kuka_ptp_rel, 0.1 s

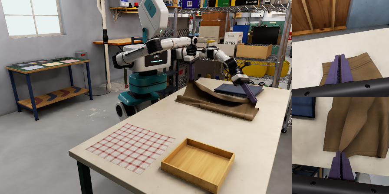R joints 111 -11 -87 81 -68 85 79, 329 169 125, -2 12 -99, 23 -97 -13, 3. L joints 96 33 -100 70 -113 47 61, 757 213 73, 72 -8 -69, 11 -97 22, 5. Torso joints 230. Base. Camera 1287 -919 499, -76 55 -34, 59 81 -2

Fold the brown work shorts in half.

R: PTP_REL {A1 -0.47, A2 -0.56, A3 -0.33, A4 -0.22, A5 -0.17, A6 -0.59, A7 0.25}
R: GRIP(0.2)
L: PTP_REL {A1 -0.26, A2 0.13, A3 -0.04, A4 -0.10, A5 -0.08, A6 -0.28, A7 -0.12}
L: GRIP(0.0)
